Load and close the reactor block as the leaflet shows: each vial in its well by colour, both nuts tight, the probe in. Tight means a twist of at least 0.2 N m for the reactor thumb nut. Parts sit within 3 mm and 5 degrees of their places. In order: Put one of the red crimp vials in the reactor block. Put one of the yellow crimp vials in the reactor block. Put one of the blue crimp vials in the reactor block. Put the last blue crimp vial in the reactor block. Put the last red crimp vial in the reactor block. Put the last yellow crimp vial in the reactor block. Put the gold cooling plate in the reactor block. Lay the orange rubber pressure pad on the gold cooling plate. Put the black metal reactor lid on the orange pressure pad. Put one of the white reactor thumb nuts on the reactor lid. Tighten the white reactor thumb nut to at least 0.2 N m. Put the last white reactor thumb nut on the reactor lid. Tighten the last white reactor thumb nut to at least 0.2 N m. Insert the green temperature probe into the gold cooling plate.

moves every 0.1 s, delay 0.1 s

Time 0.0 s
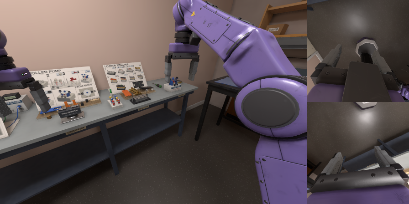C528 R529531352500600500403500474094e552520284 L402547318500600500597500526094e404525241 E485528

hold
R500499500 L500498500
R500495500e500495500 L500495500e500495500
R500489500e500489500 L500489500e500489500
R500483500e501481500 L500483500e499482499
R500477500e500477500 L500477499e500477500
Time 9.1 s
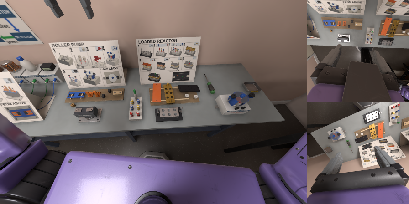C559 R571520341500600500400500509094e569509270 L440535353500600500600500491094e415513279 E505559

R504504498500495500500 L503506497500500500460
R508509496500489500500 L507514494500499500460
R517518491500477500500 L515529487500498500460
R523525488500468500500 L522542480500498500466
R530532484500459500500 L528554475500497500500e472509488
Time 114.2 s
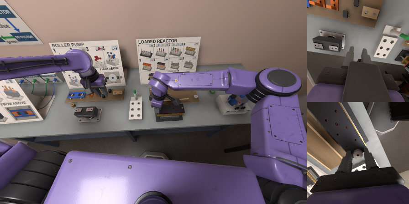C559 R510632318500600499471500404036e589560299 L434617332500600500600500507025e386532270 E505559

R500500500500447500500
R500500500500435500500
R501500499500429500500
R500499500500427501500
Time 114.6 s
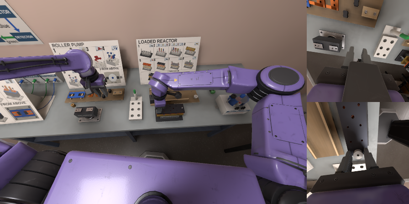C559 R510632319501600500532499405036e588556298 L434617332500600500600500507025e386532270 E505559

R500500499499427501500
R500500500500427501500
R500500500500427500500
R500500500500427500500
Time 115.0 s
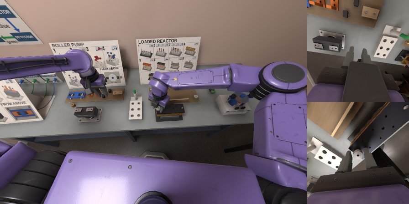C559 R510632318500600499593500464036e588553298 L434617332500600500600500507025e386532270 E505559

R500499500500427500500
R500500500500427501500
R501500500500427501500
R501500500500427501500
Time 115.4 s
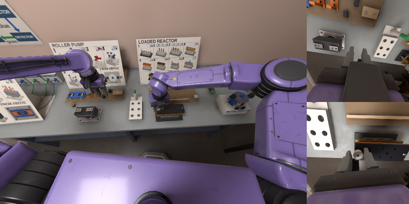C559 R510632318500600500587500549036e587551297 L434617332500600500600500507025e386532270 E505559

R500499500500427500500
R500499500500427500500
R500500500500428500500
R500500500500428500500
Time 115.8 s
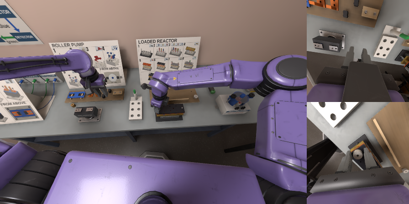C559 R510632318500600500529500596036e586549297 L434617332500600500600500507025e386532270 E505559

R500500500499427501500
R500500500499427500500
R500500500499427500500
R500500500500427500500
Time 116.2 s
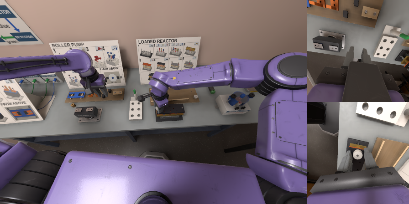C559 R510632319500600499437501578036e585547297 L434617332500600500600500507025e386532270 E505559

R500500500500427501500
R500500500500427501500
R500500500500427501500
R500499500500434500500
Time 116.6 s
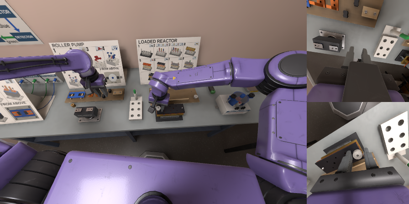C559 R510632319500600500400500502036e584546296 L434617332500600500600500507025e386532270 E505559

R500500499500446500500
R500500499500463500483
R500500500500480500500
R500500500
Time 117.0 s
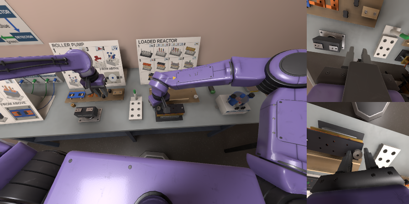C559 R510632318500600500417500444025e584545296 L434617332500600500600500507025e386532270 E505559

hold
hold
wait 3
R500500500500512500500
R500500500500526500500
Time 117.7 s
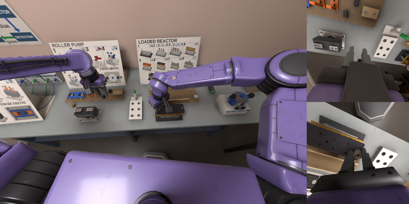C559 R510632318500600500418500443025e584545296 L434617332500600500600500507025e386532270 E505559

R500500500500546500500
R500500500500560500500
R500500500500569499500
R500500500500572499500
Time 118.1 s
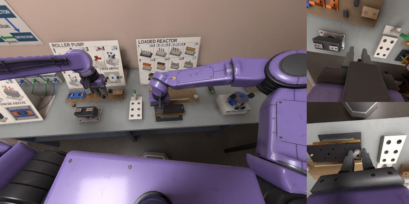C559 R510632318500600500400500503025e584546297 L434617332500600500600500507025e386532270 E505559

R500500500500573499500
R500500500500573500500
R500500500500573500500
R500500500500573500500
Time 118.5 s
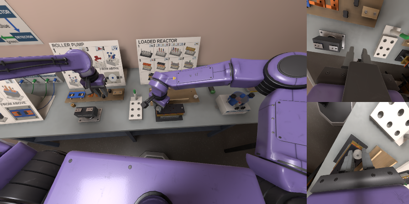C559 R510632319500600499429501571025e585547297 L434617332500600500600500507025e386532270 E505559

R500500500500573500500
R500500500500573499500
R500500500500573499500
R500500500500573499500e500501500
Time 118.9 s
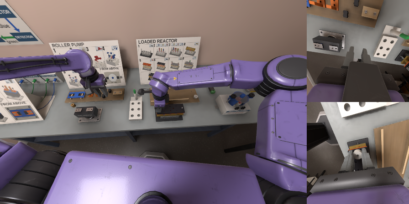C558 R510632318500600499520501598025e586549297 L434617332500600500600500507025e386532270 E505559

R500500500500573500500
R500500500500573499500
R500500500500573499500
R500500500500573499500
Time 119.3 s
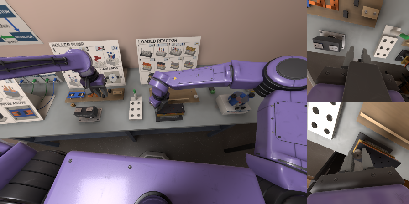C559 R510632318500600499582500557025e586550297 L434617332500600500600500507025e386532270 E505559

R500500501501573499500
R500500501501573499500
R500500501500573499500
R500500501500573499500
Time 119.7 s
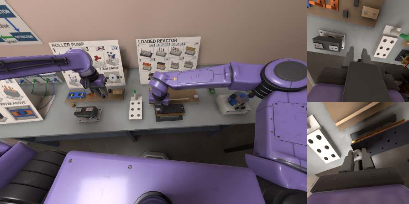C558 R510632318500600499593500463025e587553298 L434617332500600500600500507025e386532270 E505559

R500500500500573499500
R500500500500573499500
R500500500500573499500
R500500500500571500500
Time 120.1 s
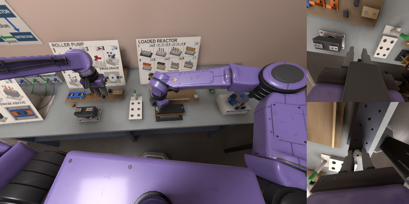C559 R510632318500600499542499409025e588555298 L434617332500600500600500507025e386532270 E505559

R500500500500561500500
R500500500500547500500
R500500500500528500500
hold
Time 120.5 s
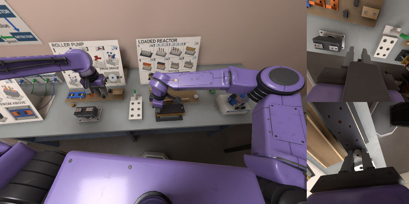C559 R510632318500600499471500404025e589559298 L434617332500600500600500507025e386532270 E505559

hold
hold
R500500500500500500511
hold
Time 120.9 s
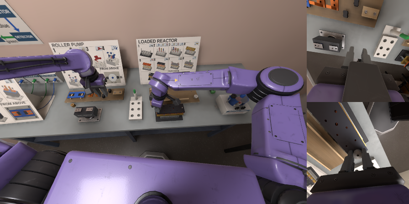C559 R510632318500600499468500405035e589559298 L434617332500600500600500507025e386532270 E505559

hold
hold
R500500500500498500500
R500500500500488500500
R500500500500474500500
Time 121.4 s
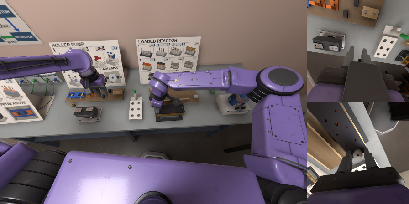C559 R510632319500600499469500405036e589559298 L434617332500600500600500507025e386532270 E505559

R501500500500455500500
R501500500500440500500
R500499500500431500500
R500500499500428500500
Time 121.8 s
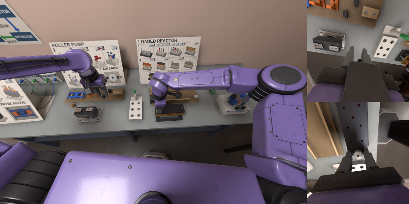C559 R510632319500600499533499405036e588556298 L434617332500600500600500507025e386532270 E505559

R500500500500427501500
R500500500500427501500
R500500500500427501500
R500499500500427500500
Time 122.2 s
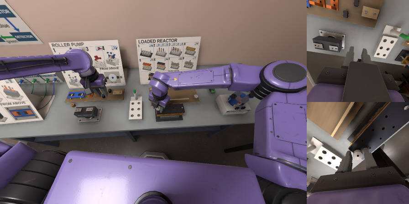C559 R510632319500600500593500464036e587553298 L434617332500600500600500507025e386532270 E505559

R500499500500427500500
R500499500500427500500
R500500500500427500500
R500500499500427501500
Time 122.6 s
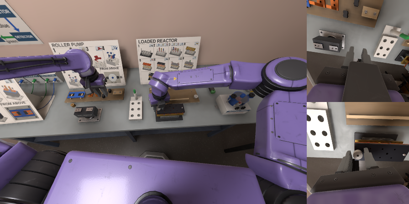C559 R510632319500600500587500549036e586550297 L434617332500600500600500507025e386532270 E505559

R500500500500427501500
R500500500500428501500
R500500500500428500500
R500500500500427500500
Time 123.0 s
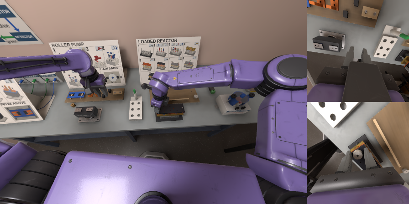C559 R510632319500600500519500598036e586548297 L434617332500600500600500507025e386532270 E505559

R500500500500427500500
R501500500500427500500
R501500500499427500500
R500500500499427500500
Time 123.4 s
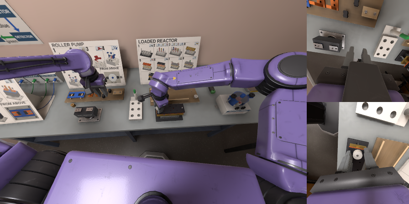C559 R510632318500600500446500584036e585547297 L434617332500600500600500507025e386532270 E505559

R500499500499427500500
R500500500500427501500
R500500500500427501500
R500500500500429501500
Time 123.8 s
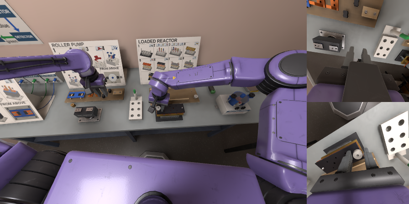C559 R510632319500600499400500501036e585545296 L434617332500600500600500507025e386532270 E505559

R500499500500440500500
R500500500500453500483
R500500499500472500500
hold
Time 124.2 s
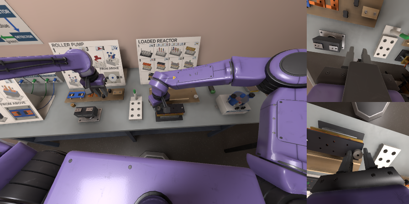C559 R510632319500600499418500443025e584545296 L434617332500600500600500507025e386532270 E505559

hold
hold
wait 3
R500500500500512500500
R500500500500526500500
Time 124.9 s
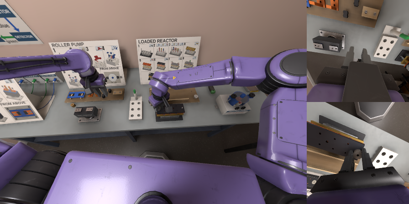C559 R510632318500600500418500443025e584545296 L434617332500600500600500507025e386532270 E505559

R500500500500546500500
R500500500500560499500
R500500500500569499500
R500500500500572499500
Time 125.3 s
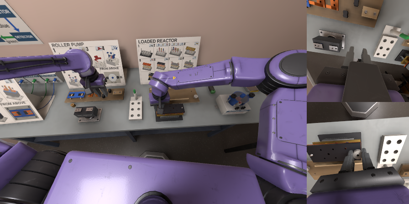C559 R510632319500600499400500503025e584546297 L434617332500600500600500507025e386532270 E505559

R500500500500573500500
R500500500500573500500
R500500500500573500500
R500500500500573499500
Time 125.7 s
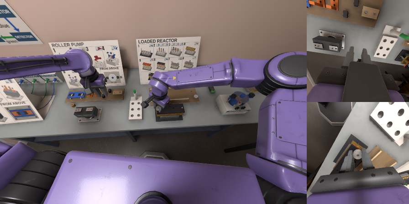C558 R510632319500600499438501578025e585547297 L434617332500600500600500507025e386532270 E505559

R500500500500573499500
R500500500500573499500
R499500500500573499500
R499500500501573500500
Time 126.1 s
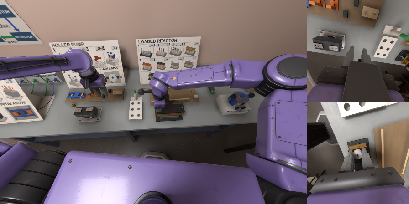C558 R510632318500600499520501598025e586549297 L434617332500600500600500507025e386532270 E505559

R499500500501573500500
R499500500501573500500e501504501
R500500500500573499500
R500500501500573499500
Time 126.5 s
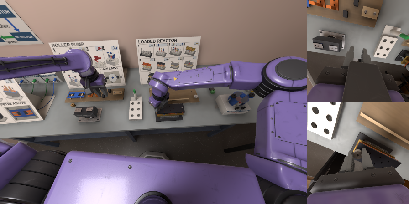C559 R510632318500600500588500548025e586551298 L434617332500600500600500507025e386532270 E505559

R500500501500573499500
R500500501500573500500
R500500501500573500500
R500500501500573499500
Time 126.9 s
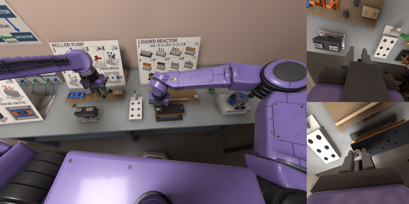C558 R510632318500600499596500474025e587553298 L434617332500600500600500507025e386532270 E505559

R500500501500573499500
R500501501500573499500
R500501500500573499500
R500500500500571499500
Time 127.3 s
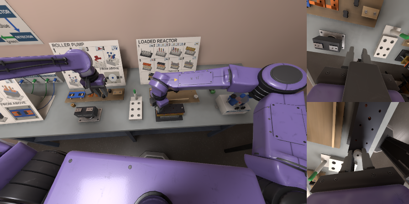C558 R510632319500600499532499405025e588557299 L434617332500600500600500507025e386532270 E505559

R500500500500561499500
R500500500500547500500
R500500500500528500500
hold
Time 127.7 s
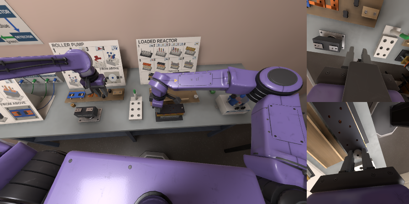C559 R510632318500600499471500404025e589559299 L434617332500600500600500507025e386532270 E505559

hold
hold
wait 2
R500500500500500500511
hold
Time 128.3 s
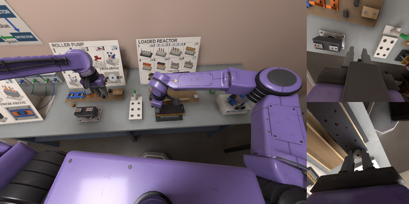C559 R510632318500600499468500405028e589559299 L434617332500600500600500507025e386532270 E505559

hold
hold
R500500500500496500500
R500500500500485500500
R500500500500470500500
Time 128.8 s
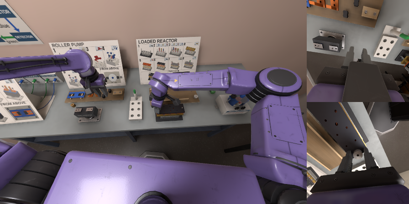C559 R510632318500600499469500405036e589559299 L434617332500600500600500507025e386532270 E505559

R500500500500452500500
R501500500500440500500
R501500499500433501500
R500500500500431501500
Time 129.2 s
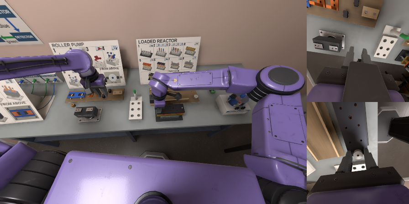C559 R510632319500600500526500403036e588556298 L434617332500600500600500507025e386532270 E505559

R500500499500431500500
R500500500500431500500
R500500500500431500500
R500500500500430500500
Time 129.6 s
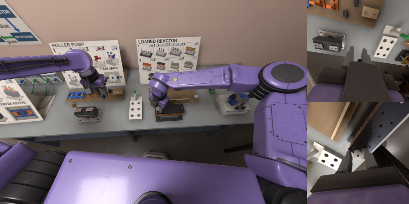C559 R510632318500600500583500445036e587554298 L434617332500600500600500507025e386532270 E505559

R500499500500430501500
R500500500500430501500
R500500500500431500500
R500500500500431500500
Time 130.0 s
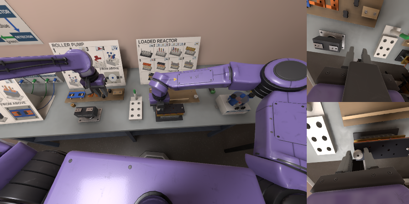C559 R510632318500600500597500525036e587551298 L434617332500600500600500507025e386532270 E505559

R500499500500431500500
R500500500499431500500
R501500500500431500500
R500500500500430501500
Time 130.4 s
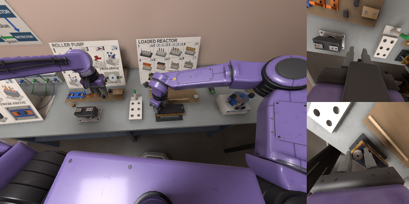C559 R510632318500600500547500588036e586549297 L434617332500600500600500507025e386532270 E505559

R500500500500430501500
R500499500499430500500
R501500500500431500500
R500500500500431500500
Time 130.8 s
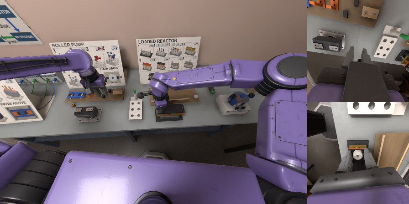C559 R510632319500600500457500590036e585547297 L434617332500600500600500507025e386532270 E505559

R500500499500431501500
R500500500499435500500
R500499500499445500500
R500500500500460500478
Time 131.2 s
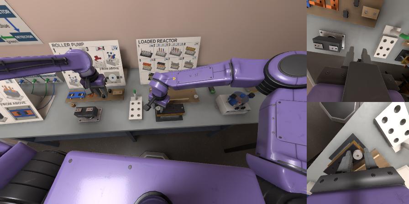C559 R510632318500600499405500531036e584546297 L434617332500600500600500507025e386532270 E505559

R500500500500478500500
hold
R500500500
hold
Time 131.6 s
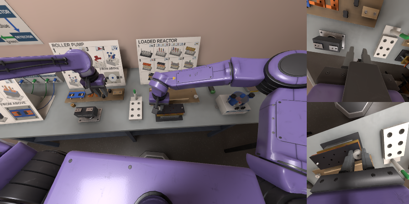C559 R510632319500600499400500505024e584546297 L434617332500600500600500507025e386532270 E505559

hold
R500500500500511500500
R500500500500524500500
R500500500500542500500
R500500500500555500500
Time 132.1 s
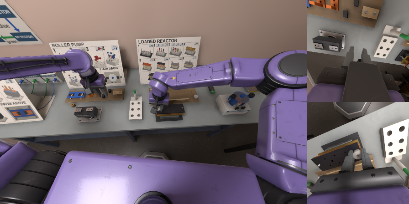C559 R510632319500600499402500521024e584546297 L434617332500600500600500507025e386532270 E505559

R500500500500563500500
R500500500500565499500
R500500500500566499500
R500500500500566499500
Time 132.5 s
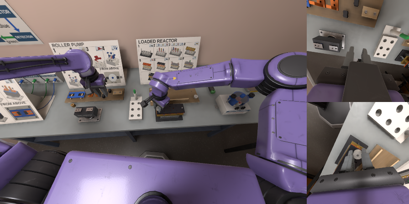C558 R510632319500600499441500581024e585547297 L434617332500600500600500507025e386532270 E505559

R500500500500567499500
R500500500500566499500
R500500500500566499500
R500500500500566499500
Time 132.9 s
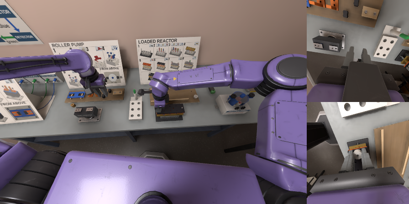C558 R510632319500600500507500600024e586549297 L434617332500600500600500507025e386532270 E505559

R500500500500566499500
R500500500500567500500
R500500500500567500500e499504501
R500500500500567500500
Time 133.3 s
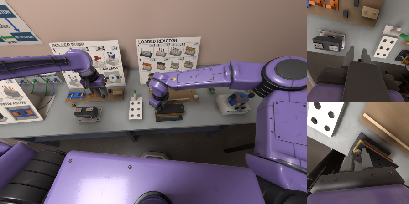C559 R510632318500600500582500557024e587551298 L434617332500600500600500507025e386532270 E505559

R500500500500566499500
R500500500500565499500
R500500501500559499500
R500500500500551500500
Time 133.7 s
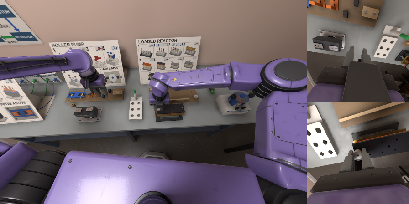C559 R510632318500600500599500483024e587552298 L434617332500600500600500507025e386532270 E505559

R500500500500540500500
R500500500500530500500
R500500500500518500500
R500500500500509500500
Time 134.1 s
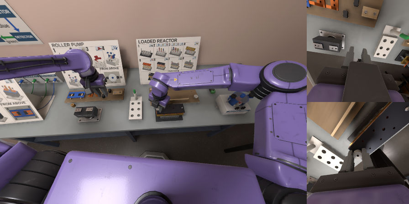C559 R510632318500600500583500443026e587554298 L434617332500600500600500507025e386532270 E505559

hold
hold
hold
R500500500500506500500
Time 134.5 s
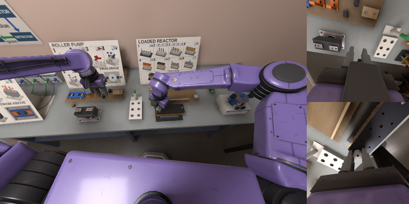C559 R510632318500600500578500437025e588554298 L434617332500600500600500507025e386532270 E505559

R500500500500513500500
R500500500500520500500
R500500500500522500500
R500500500500520500500
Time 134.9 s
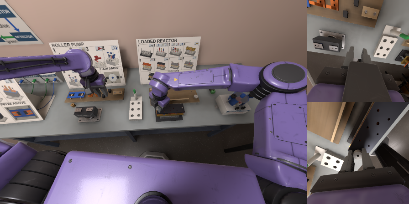C559 R510632319500600500565500424025e588555298 L434617332500600500600500507025e386532270 E505559

R500500500500516500500
R499500500500510500500
hold
hold
